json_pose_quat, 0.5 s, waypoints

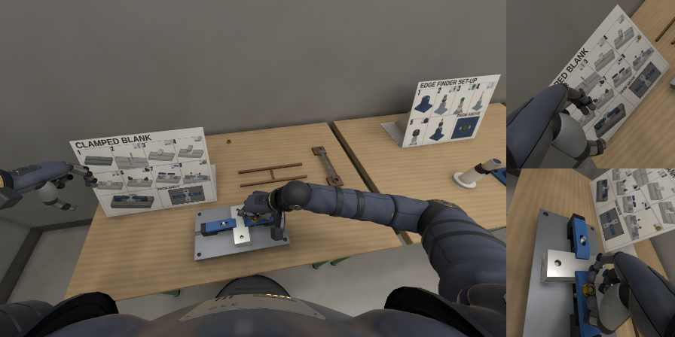R 355 -12 79, -4 -2 -100, 37 93 -3, 9, tips 11 30 106, 24 65 108, 6 44 74, -9 41 67, -20 40 61. L 351 430 273, 0 0 -100, -98 18 0, 49, tips 15 -15 124, 24 -78 125, 6 -79 125, -10 -40 66, -21 -39 60. Base. Camera 124 -1 680, 59 -1 -80, -1 -100 0
{"right": {"position": [0.355, -0.012, 0.079], "rotation": [0.019, -0.187, -0.982, 0.011], "gripper": 0.009, "thumb": [0.011, 0.030, 0.106], "index": [0.024, 0.065, 0.108], "middle": [0.006, 0.044, 0.074], "ring": [-0.009, 0.041, 0.067], "little": [-0.020, 0.040, 0.061]}, "left": {"position": [0.351, 0.430, 0.273], "rotation": [0.000, 0.642, -0.767, 0.002], "gripper": 0.049, "thumb": [0.015, -0.015, 0.124], "index": [0.024, -0.078, 0.125], "middle": [0.006, -0.079, 0.125], "ring": [-0.010, -0.040, 0.066], "little": [-0.021, -0.039, 0.060]}, "base": [0.000, 0.000, 0.000]}

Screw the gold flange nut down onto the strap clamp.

{"right": {"gripper": 0.000, "thumb": [0.011, 0.040, 0.105], "index": [0.025, 0.054, 0.106], "middle": [0.006, 0.044, 0.073], "ring": [-0.009, 0.041, 0.068]}, "left": {"position": [0.351, 0.429, 0.273], "rotation": [0.001, 0.641, -0.768, 0.002], "index": [0.023, -0.078, 0.125], "middle": [0.006, -0.078, 0.125], "ring": [-0.010, -0.041, 0.066]}}
